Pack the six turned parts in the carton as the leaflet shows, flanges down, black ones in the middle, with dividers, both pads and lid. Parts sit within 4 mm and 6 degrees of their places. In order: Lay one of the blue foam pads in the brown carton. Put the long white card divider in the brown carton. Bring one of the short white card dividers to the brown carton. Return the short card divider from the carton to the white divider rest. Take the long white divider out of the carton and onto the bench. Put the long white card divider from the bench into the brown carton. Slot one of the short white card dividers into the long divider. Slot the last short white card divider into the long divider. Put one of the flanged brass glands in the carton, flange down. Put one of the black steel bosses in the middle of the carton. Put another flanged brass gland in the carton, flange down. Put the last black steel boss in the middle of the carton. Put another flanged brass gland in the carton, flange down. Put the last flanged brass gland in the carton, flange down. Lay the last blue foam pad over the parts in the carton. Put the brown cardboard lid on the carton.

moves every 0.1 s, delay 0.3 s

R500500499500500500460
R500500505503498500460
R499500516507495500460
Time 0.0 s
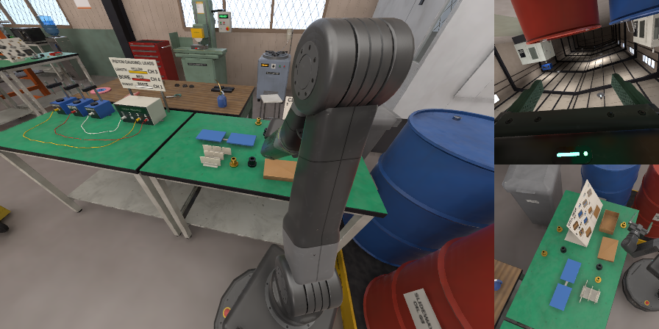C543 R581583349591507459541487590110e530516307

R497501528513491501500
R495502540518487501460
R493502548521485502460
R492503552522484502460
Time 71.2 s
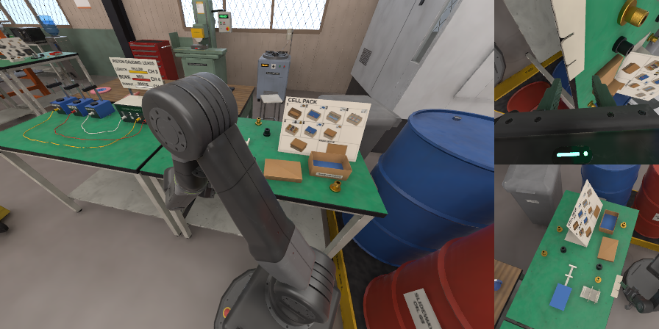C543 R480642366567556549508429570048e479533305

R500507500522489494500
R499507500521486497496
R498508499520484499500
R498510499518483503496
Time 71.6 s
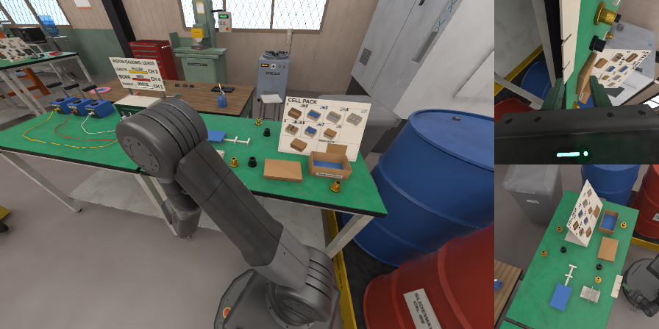C543 R480645365563526573490410542040e465543306

R497511499516481507500
R497511498512481510500
R497510498508483511500
R498508499506488510500
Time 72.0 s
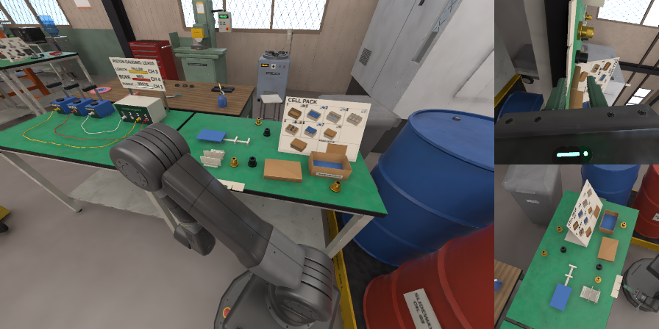C543 R478649365541505591487402511032e456556310

R499505500504492507500
R500502500501496503503
R501500500500499501500
hold
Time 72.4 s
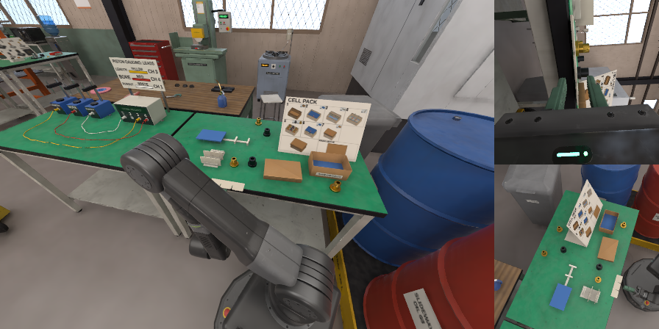C543 R476653364521500598500400500032e453564316

R501500500500500500495
hold
hold
R503499508500500500505
R505499516
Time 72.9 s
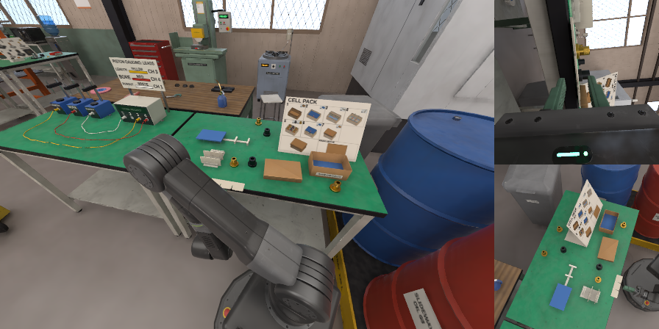C543 R476653364520500598500400500035e453564317

R505500517
R504500514
R503499511
R503499508
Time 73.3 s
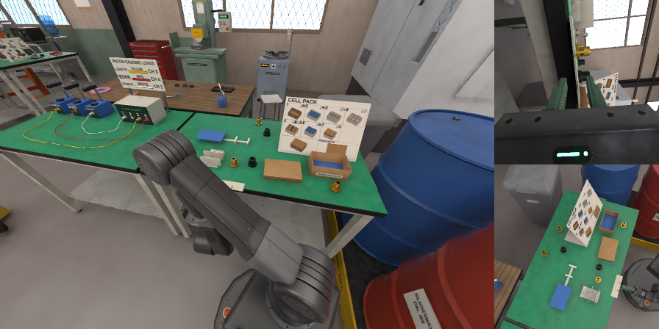C543 R477653370521500598500400500030e457564323

hold
R501500501
hold
R501500500500500500470
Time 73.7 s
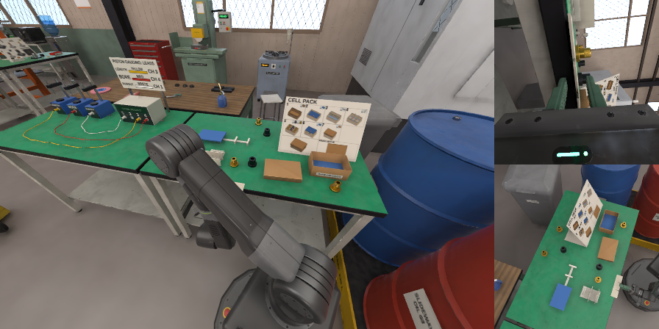C543 R478653372521500598500400500030e459564327

hold
hold
hold
hold
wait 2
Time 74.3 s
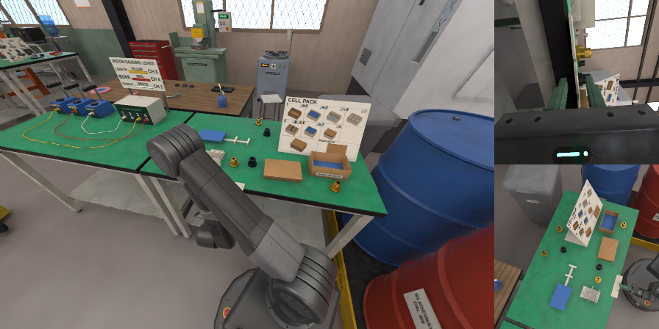C543 R478653373520500598500400500002e459564327

hold
R501489500
R501477500
R501466499
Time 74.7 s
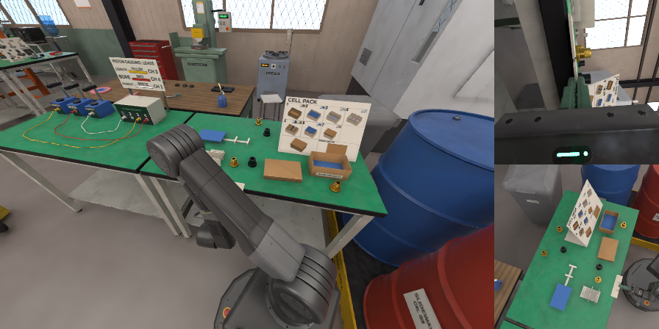C543 R478653373520500598500400500002e459564327

R501459500
R505453501499502498500
R511451502499505496500
R522458504497510492500
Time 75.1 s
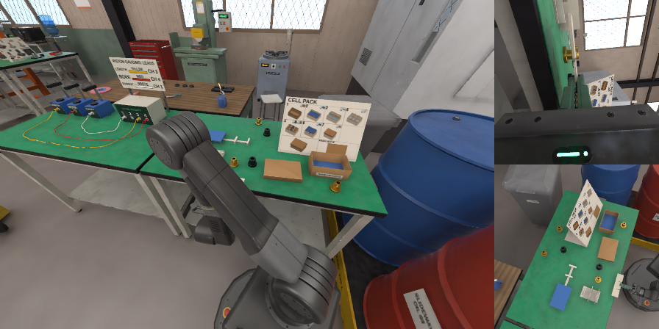C543 R478639373520500598500400500002e468549321

R534469506493516487500
R540478507491519485500
R542484507489519486500
R542489507487520488500
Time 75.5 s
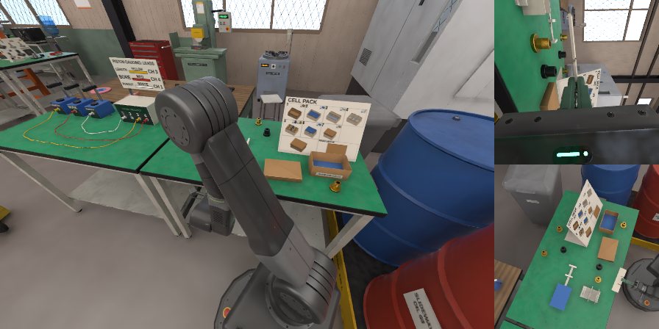C543 R489620375539503592485402510002e485532312

R543492507486520489500
R542496507484519491500
R542498506483519494500
R542500505482519496500
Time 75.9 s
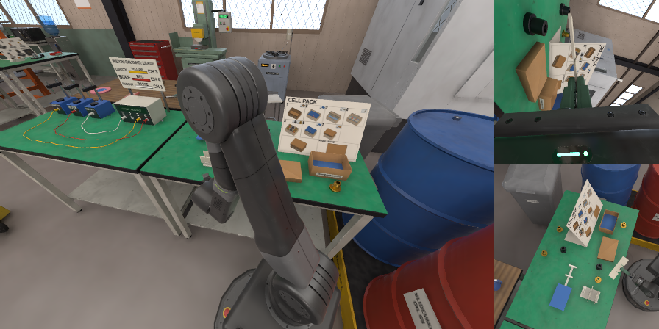C543 R508615378565511575474410536002e494526311

R542501505481519498500
R541501505481518501500
R541502505481517504500
R542502505481516507500
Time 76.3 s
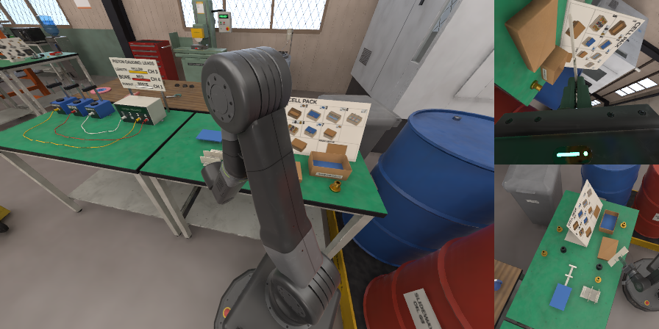C543 R526616381584526548485426566002e503524313

R542502506481515510500
R541503506481514512500
R541503506482512515500
R542502507484510518500
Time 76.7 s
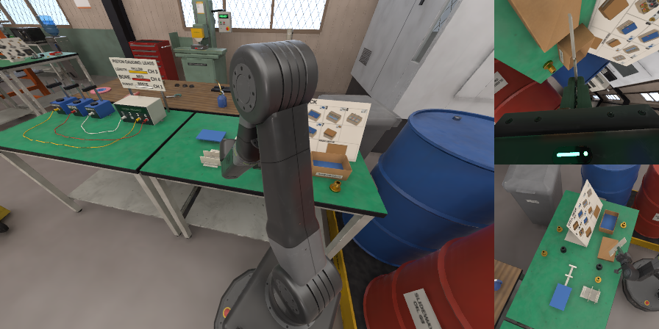C543 R542616383587544521507445583002e512522316

R543502508486508520500
R543503509488506522500
R544502510491503523500
R545502511494500524500
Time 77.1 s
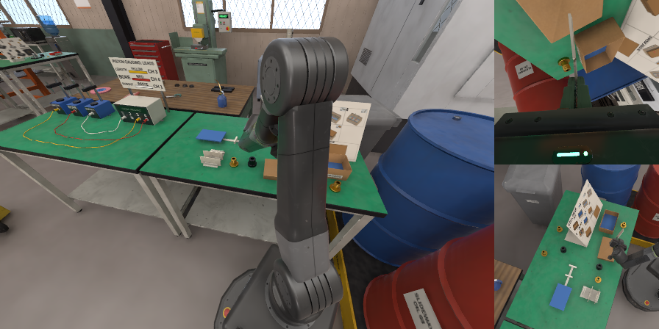C543 R562618387570570491534477591002e524522319

R546502512497497525500
R546504514500494525500
R546506515503492523500
R544508514505490521500
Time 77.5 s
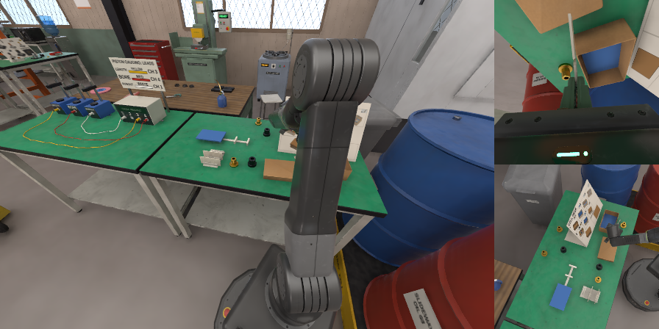C543 R582620393539591485537499593002e537523323

R539509512507489518500
R529507509506491512500
R519504506504494508500
R508502502
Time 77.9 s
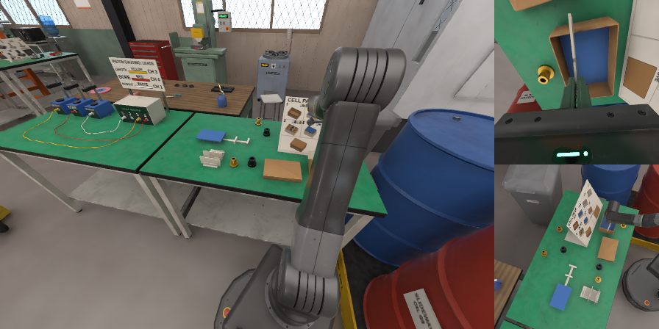C543 R600624399511599496523501597002e551527328

hold
R499499499
hold
hold
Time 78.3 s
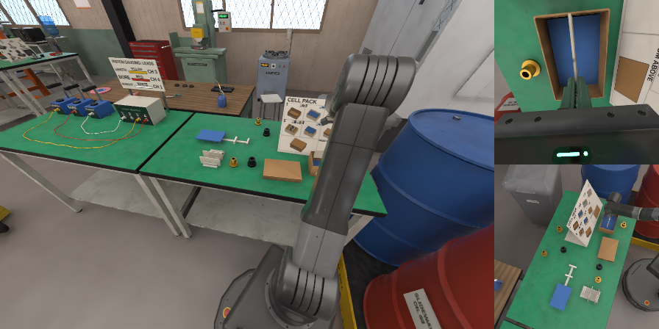C543 R604625400507600498520500598002e555528329

R500499499
hold
R499499499
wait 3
R500503498
R499508498
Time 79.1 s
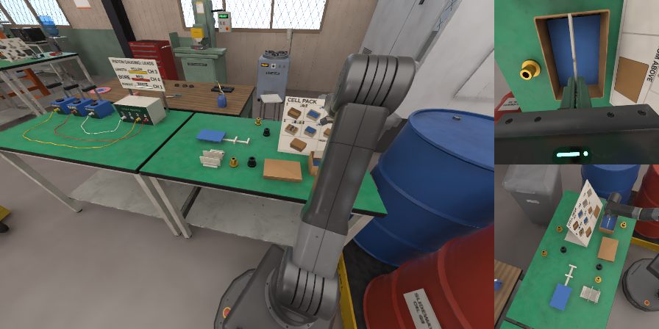C543 R604625400507600498520500598002e555528329

R499509499
R498508500501500501500
R499508499501500502500
R500509498501500503500
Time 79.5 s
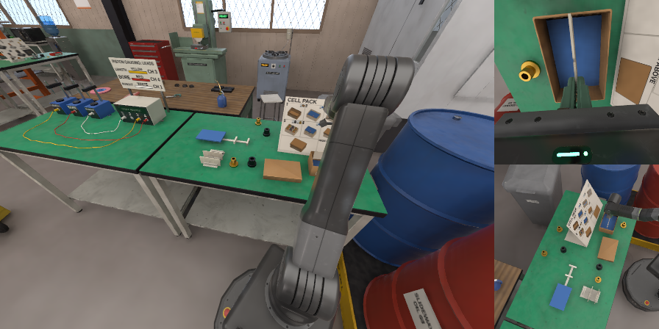C543 R603628400507600498520500598002e556529330

R501510499501500503500
R501510499501500503500
R501512499500500503500
R501515499500500502500
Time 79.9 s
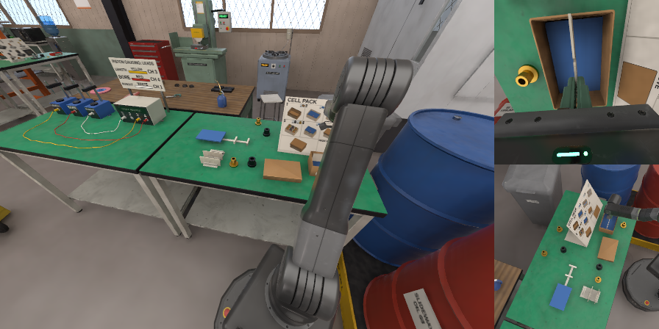C543 R603632400503600500520500598002e557530331

R500515499
R500513498
R500510499
R500507499
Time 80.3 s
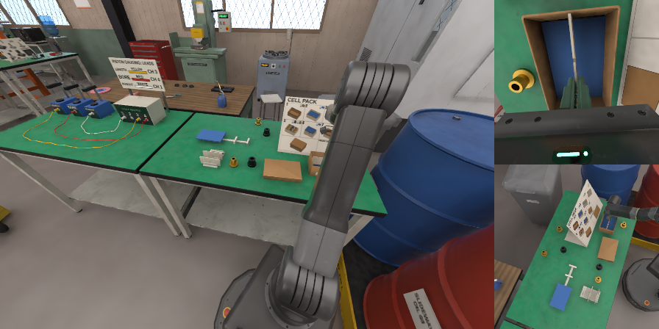C543 R604638400500600500520500598002e559532334

R499504499
hold
hold
R500500499500500500515
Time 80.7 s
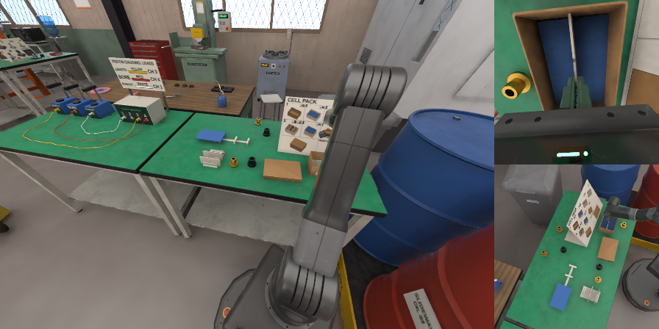C543 R604642400500600500520500598002e560534335

R500500499500500500514
hold
hold
hold
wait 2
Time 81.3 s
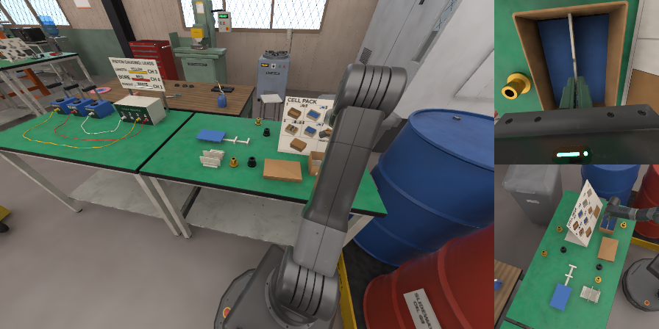C543 R604642400499600500520500598016e560534335

hold
hold
R499489499
R499477499
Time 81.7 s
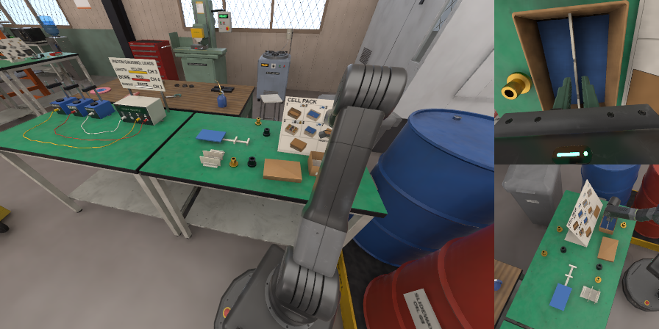C543 R604642400500600500520500598016e560534335

R498468499
R494466500500500500508
R476476503501500502500
R456489506501499503500
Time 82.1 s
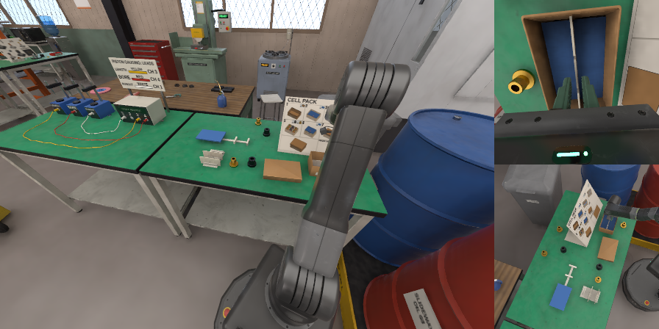C543 R603633400500600500520500598016e558531332

R447496507501499503500
R446499507502499504500
R446499507502499504500
R446499507502499504500
